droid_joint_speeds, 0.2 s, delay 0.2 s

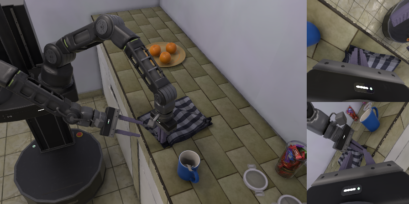R joints -41 67 6 82 -53 -18 59, 477 432 106, 25 88 -41, 69 -46 -56, 40. L joints 44 36 15 77 -30 60 -90, 499 531 25, 0 0 -100, -94 -34 0, 6. Torso joints 569. Camera 1091 252 879, -67 26 -70, 35 94 2

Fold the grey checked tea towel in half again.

[-0.33, 0.37, -0.19, -0.29, 0.03, 0.11, -0.36, 1.00, 0.34, 0.00, 0.25, -0.25, 0.49, 0.27, -0.51, 0.93, 0.000]
